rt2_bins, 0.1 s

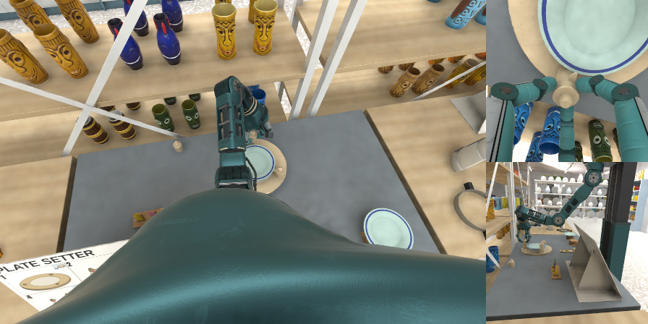R 538 -124 79, 1 -2 -100, 14 99 -2, 29, tips 0 -23 151, 19 11 151, -21 12 152. Base. Camera 91 -11 775, 44 -8 -89, -17 -99 0

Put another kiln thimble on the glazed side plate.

0 128 128 128 128 128 128 199 128 128 128 129 128 128 127 129 128 128 128 128
